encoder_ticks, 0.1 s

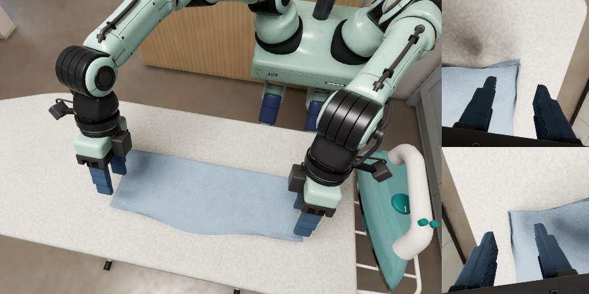R joints 18 39 7 42 -15 65 -107, 551 -410 950, 38 0 -93, -93 1 -38, 46. L joints -29 55 1 39 -32 72 -60, 554 -34 951, 33 -1 -95, 95 -1 33, 46. Torso joints 269. Camera 724 -158 1467, -48 -9 -87, -20 98 1
2252,2487,2125,2522,1877,2787,832,46,1723,2674,2060,2488,1686,2863,1362,46,269

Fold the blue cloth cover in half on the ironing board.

2254,2401,2128,2596,1881,2801,837,46,1693,2595,2057,2567,1683,2879,1387,46,269
